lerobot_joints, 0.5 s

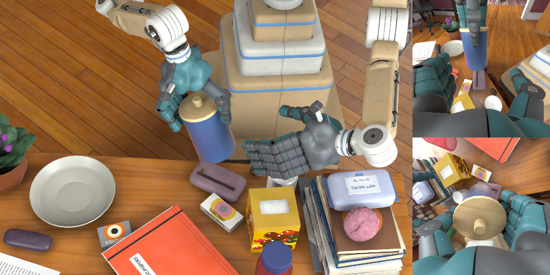R joints 17 41 122 59 -104 149, 472 -276 289, 20 28 -94, -41 -85 -34, 94, tips 0 -65 180, 43 55 183, 14 55 183, -14 55 183, -43 54 183. L joints 62 0 35 70 -105 -11, 552 -106 292, -49 -75 -44, -84 55 -1, 140, tips 0 84 181, 43 -82 184, 14 -82 184, -14 -82 184, -43 -82 184. Torso joints 324. Camera 1520 -363 1581, -60 6 -80, 7 100 2
{"right_j1.pos": 17.4, "right_j2.pos": 41.2, "right_j3.pos": 122.0, "right_j4.pos": 59.0, "right_j5.pos": -104.3, "right_j6.pos": 149.4, "right_grip.pos": 60, "right_thumb_x.pos": 0.0, "right_thumb_y.pos": -65.3, "right_thumb_z.pos": 180.1, "right_index_x.pos": 42.7, "right_index_y.pos": 54.5, "right_index_z.pos": 183.4, "right_middle_x.pos": 14.2, "right_middle_y.pos": 54.5, "right_middle_z.pos": 183.4, "right_ring_x.pos": -14.2, "right_ring_y.pos": 54.6, "right_ring_z.pos": 183.4, "right_little_x.pos": -42.7, "right_little_y.pos": 54.5, "right_little_z.pos": 183.4, "left_j1.pos": 62.0, "left_j2.pos": 0.3, "left_j3.pos": 35.2, "left_j4.pos": 69.6, "left_j5.pos": -104.6, "left_j6.pos": -10.6, "left_grip.pos": 90, "left_thumb_x.pos": 0.0, "left_thumb_y.pos": 84.3, "left_thumb_z.pos": 180.5, "left_index_x.pos": 42.7, "left_index_y.pos": -81.6, "left_index_z.pos": 183.9, "left_middle_x.pos": 14.2, "left_middle_y.pos": -81.6, "left_middle_z.pos": 183.9, "left_ring_x.pos": -14.2, "left_ring_y.pos": -81.6, "left_ring_z.pos": 183.9, "left_little_x.pos": -42.7, "left_little_y.pos": -81.6, "left_little_z.pos": 183.9, "t1.pos": 324.4}

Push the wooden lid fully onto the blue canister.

{"right_j1.pos": 17.8, "right_j2.pos": 44.8, "right_j3.pos": 108.3, "right_j4.pos": 52.4, "right_j5.pos": -108.1, "right_j6.pos": 136.4, "right_grip.pos": 51, "right_thumb_x.pos": 0.0, "right_thumb_y.pos": -45.9, "right_thumb_z.pos": 179.3, "right_index_x.pos": 42.7, "right_index_y.pos": 44.7, "right_index_z.pos": 182.6, "right_middle_x.pos": 14.2, "right_middle_y.pos": 43.7, "right_middle_z.pos": 182.6, "right_ring_x.pos": -14.2, "right_ring_y.pos": 43.7, "right_ring_z.pos": 182.6, "right_little_x.pos": -42.7, "right_little_y.pos": 44.6, "right_little_z.pos": 182.6, "left_j1.pos": 62.1, "left_j2.pos": 0.6, "left_j3.pos": 35.0, "left_j4.pos": 69.7, "left_j5.pos": -104.9, "left_j6.pos": -10.7, "left_grip.pos": 90, "left_thumb_x.pos": 0.0, "left_thumb_y.pos": 84.8, "left_thumb_z.pos": 180.3, "left_index_x.pos": 42.7, "left_index_y.pos": -81.5, "left_index_z.pos": 184.0, "left_middle_x.pos": 14.2, "left_middle_y.pos": -81.6, "left_middle_z.pos": 184.0, "left_ring_x.pos": -14.2, "left_ring_y.pos": -81.5, "left_ring_z.pos": 184.0, "left_little_x.pos": -42.7, "left_little_y.pos": -81.5, "left_little_z.pos": 184.0, "t1.pos": 324.6}
